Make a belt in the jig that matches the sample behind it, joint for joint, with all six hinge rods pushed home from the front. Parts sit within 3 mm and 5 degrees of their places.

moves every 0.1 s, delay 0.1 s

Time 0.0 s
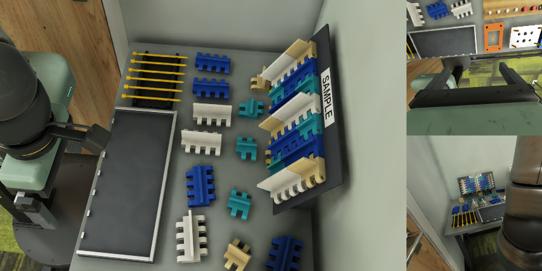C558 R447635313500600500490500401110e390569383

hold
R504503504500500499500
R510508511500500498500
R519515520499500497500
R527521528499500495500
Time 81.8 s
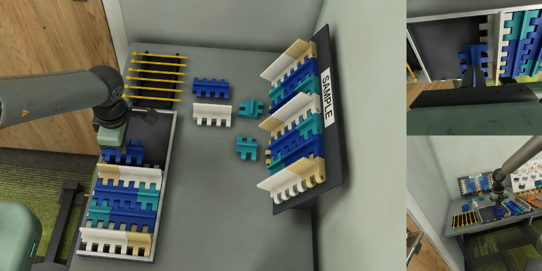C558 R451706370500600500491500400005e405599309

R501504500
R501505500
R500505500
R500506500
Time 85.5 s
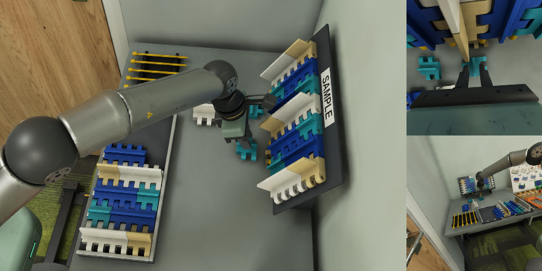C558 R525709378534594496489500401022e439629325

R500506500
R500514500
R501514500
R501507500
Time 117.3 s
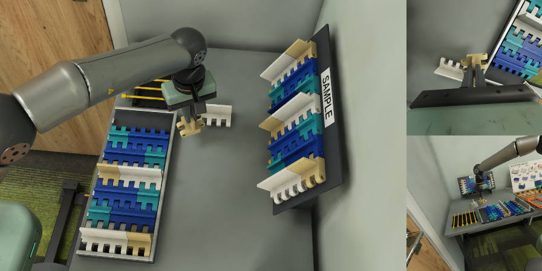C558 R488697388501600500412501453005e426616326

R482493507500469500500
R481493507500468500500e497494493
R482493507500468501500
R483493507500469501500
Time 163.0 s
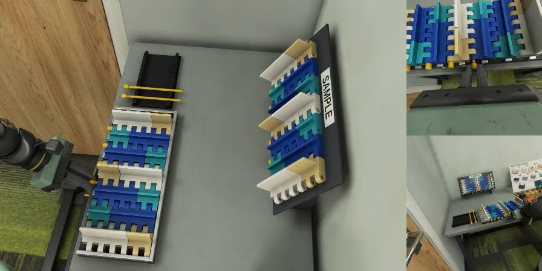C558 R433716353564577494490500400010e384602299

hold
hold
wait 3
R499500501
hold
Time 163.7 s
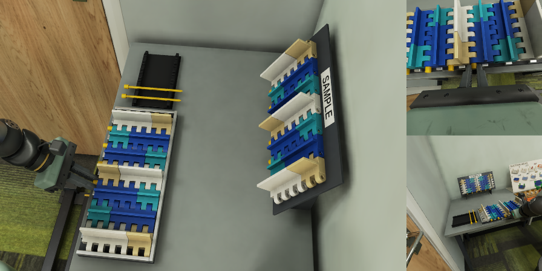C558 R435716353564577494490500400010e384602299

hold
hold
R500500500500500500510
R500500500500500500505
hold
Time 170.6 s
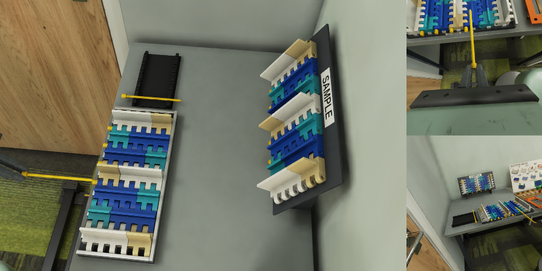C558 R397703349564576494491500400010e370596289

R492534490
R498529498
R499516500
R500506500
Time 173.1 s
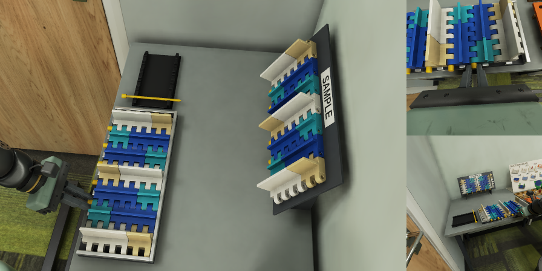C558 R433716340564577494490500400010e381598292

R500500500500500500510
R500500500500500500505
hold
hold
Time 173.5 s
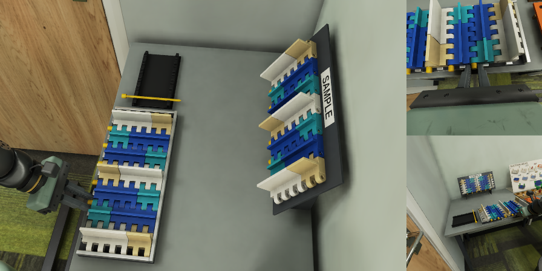C558 R433716340564577494490500400015e381598292

R499499500
R494493500
R490487503
R493487516
R498491531
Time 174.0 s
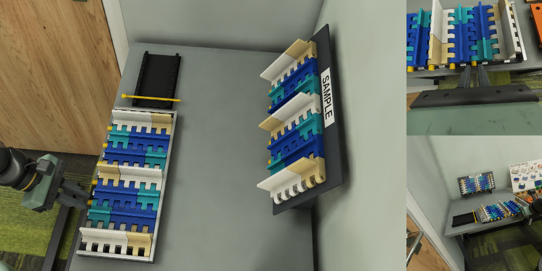C558 R431713341564577494491500400015e380597290

R503494543
R506494551
R508495554
R507495554
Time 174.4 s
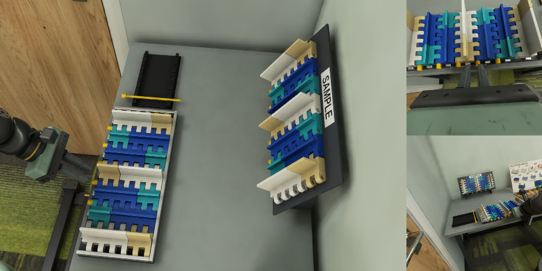C558 R432710358564577493490499400015e383601299

R507495555
R507495555
R507495554
R507495554
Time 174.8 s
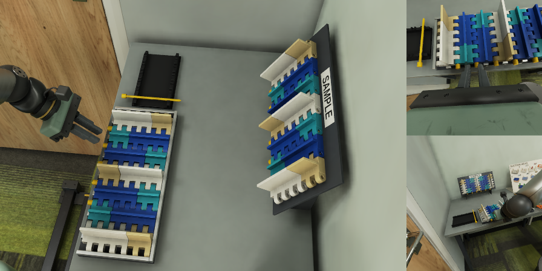C558 R435707383563577493490499401015e387611313

R507495555
R508496553
R510502545
R511508535
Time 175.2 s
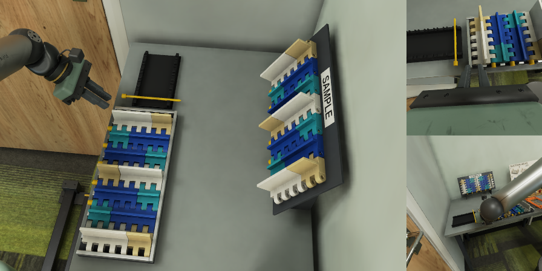C558 R438705407563577493490499401015e390625328

R510509520
R507508507
R504504500
hold
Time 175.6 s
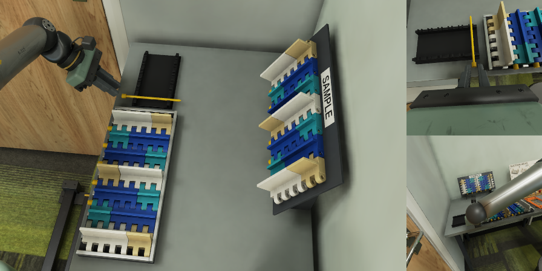C558 R442709417564577493490499400015e391636336

hold
R500500500
R501502500500500500505
R503509500
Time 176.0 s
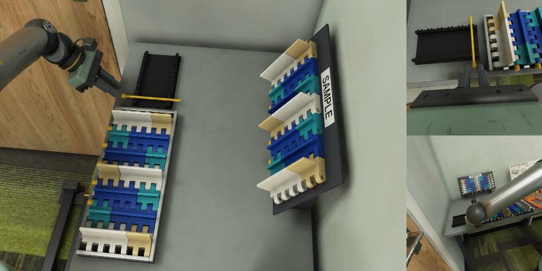C558 R442709417564577494490500400015e392636335

R505516500
R505516500
R503511500
hold
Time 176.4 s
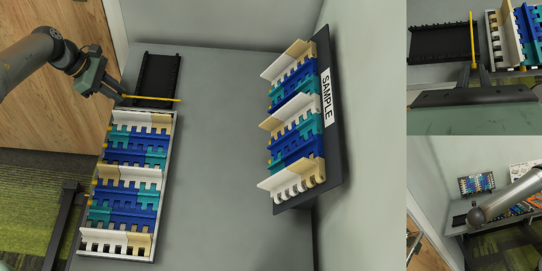C558 R444715417564577493490499400020e393638337

R500501500
hold
hold
R500500500500500500480
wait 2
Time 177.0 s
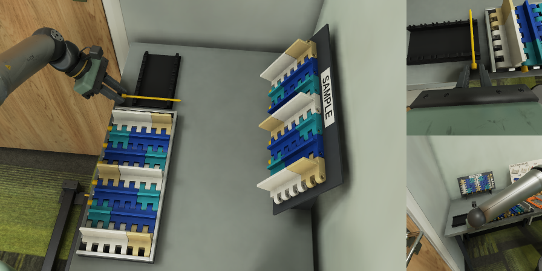C558 R444716417564577494490500400011e393639337

hold
R499495500
R497486500
R495483500
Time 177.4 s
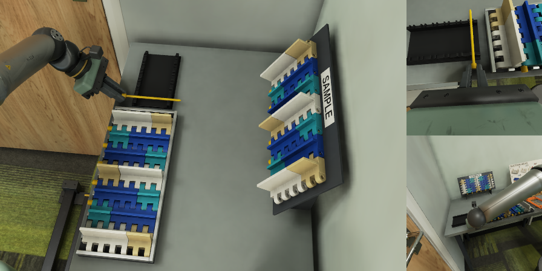C558 R444714417564577493490500400010e392637336

R495487500
R497493501
hold
R500500500
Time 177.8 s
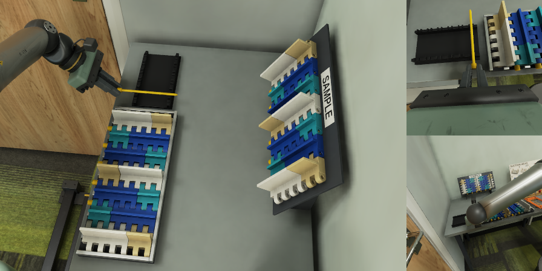C558 R442709417564577494490500400010e391636336

hold
hold
R495491501
R488481499
R480477489e494479486
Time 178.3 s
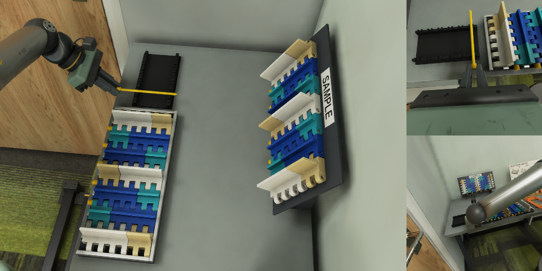C558 R442708417564577493490500400010e391635335

R475480477
R473487464
R473497455
R475501451
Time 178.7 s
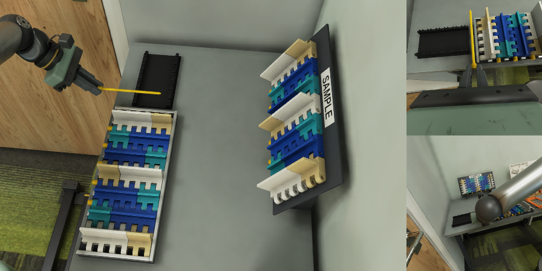C558 R431700407564577494491500400010e387622326

R475502450
R475502450
R475502451
R475502451
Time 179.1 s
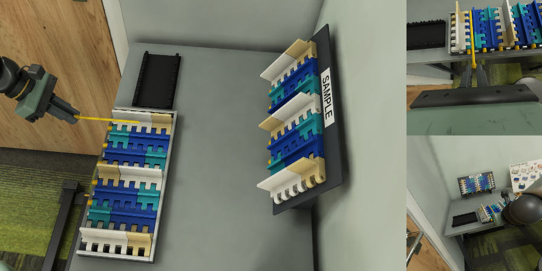C558 R419700383564576494491500400010e379606308

R475502450
R474502451
R474501451
R475501451
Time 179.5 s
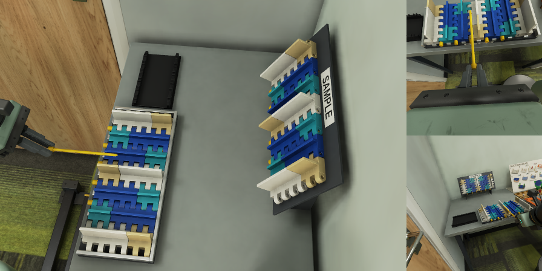C558 R409701363564577494491500400010e375599296

R475502450
R474503451
R476506454
R482521466
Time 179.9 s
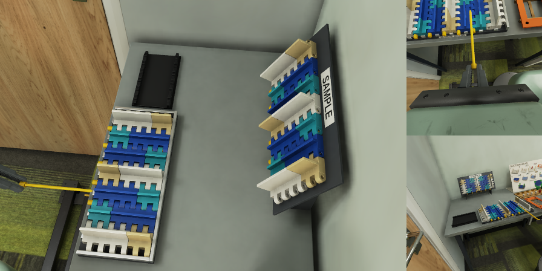C558 R398702342564576494491500400010e368594280

R490534481
R496532493
R498522498
R499512499
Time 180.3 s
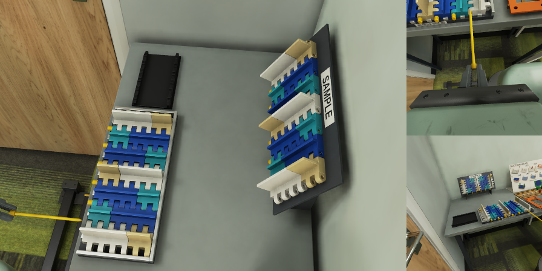C558 R393714331564576493490500400010e368595286

hold
hold
hold
R503500501
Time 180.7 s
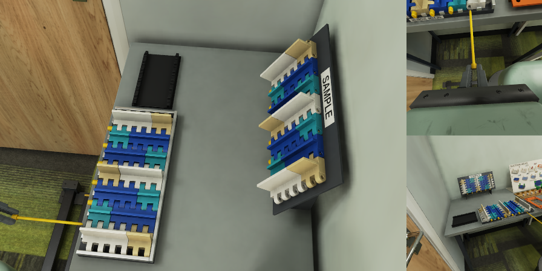C558 R393716331564577494490500400010e368595287

R506500500500500499500
R509500499
R512500498
R518500498
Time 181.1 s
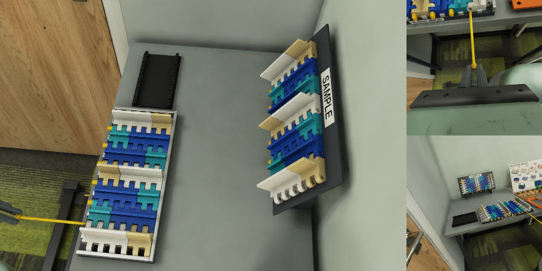C558 R396716331564576494490500400010e369595286

R524500498
R530500497
R535500496
R538500496
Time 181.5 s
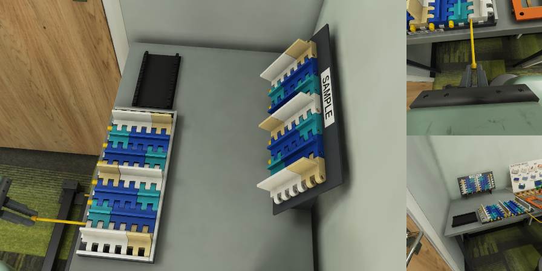C558 R408716330564576493490500400010e372595285

R538499496
R536499497
R534500497
R527500497
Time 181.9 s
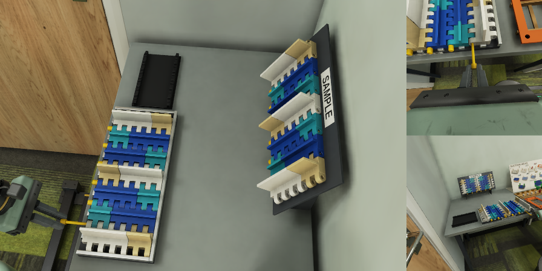C558 R422716328564576493490500400010e376595284

R518500498
R511500499
R507500499
hold
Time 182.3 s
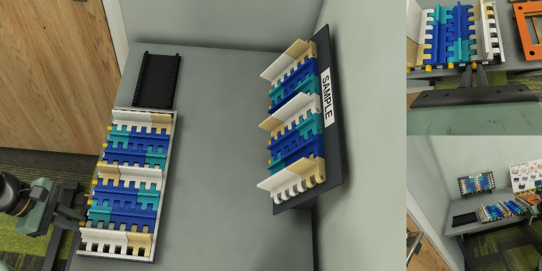C558 R431716328564576493490500400010e378596284

hold
hold
R500500500500500500510
R500500500500500500505
R500500499500500500500
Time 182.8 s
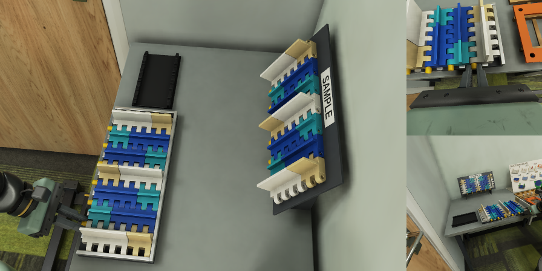C558 R432716328564576494491500400016e378596284

hold
R500500500
hold
R497496500
R492489501
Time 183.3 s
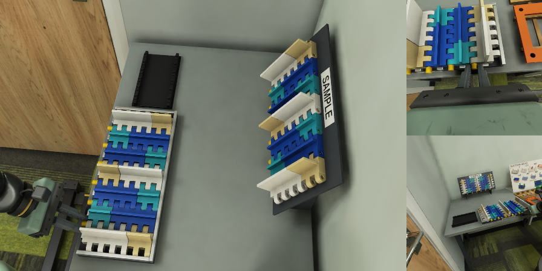C558 R432716327564576494491500400015e378596284

R490487501
R492491501
R496495501
R499498500
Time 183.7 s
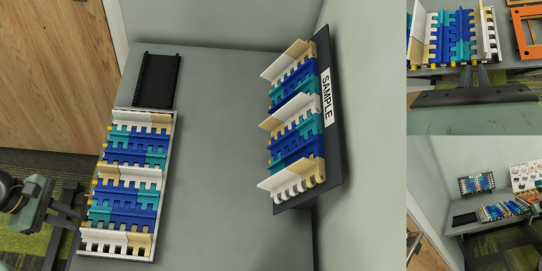C558 R429712328564576494491500400015e376594280

hold
hold
hold
R496493507500500500540
R491484515500500500540
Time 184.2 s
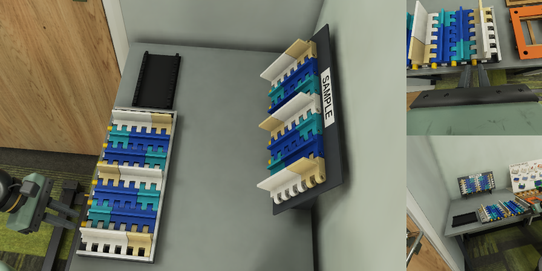C558 R429711328564576494491500400015e375594279

R486475523500500500540
R484469528500500500540
R484471527500500500540
R487477522500500500522
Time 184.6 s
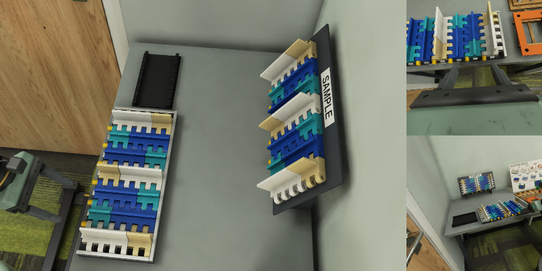C558 R423701337564576494491500400088e372593277

R492485514
R496493506
R499498502
hold
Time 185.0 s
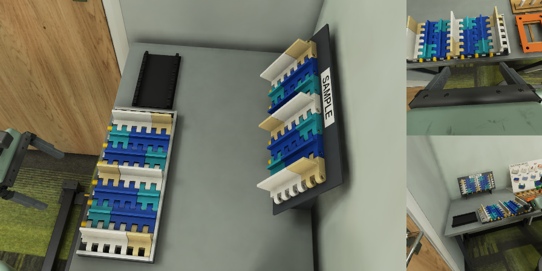C558 R419694344564576494491500400110e371593277

hold
hold
hold
hold
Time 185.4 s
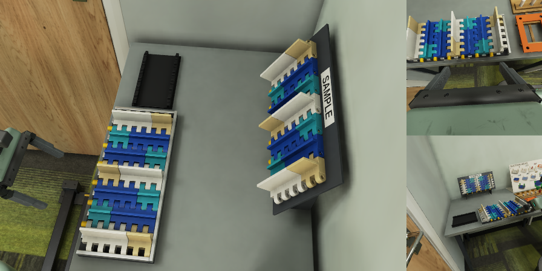C558 R419694344564576494491500400110e371593277

hold
hold
hold
hold
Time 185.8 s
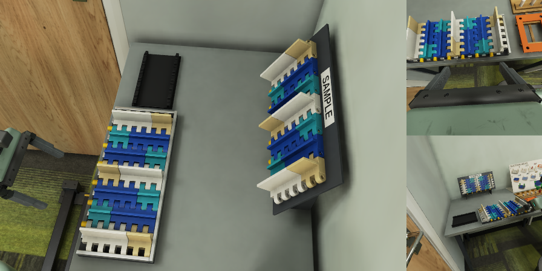C558 R419694344564576494491500400110e371593277

done
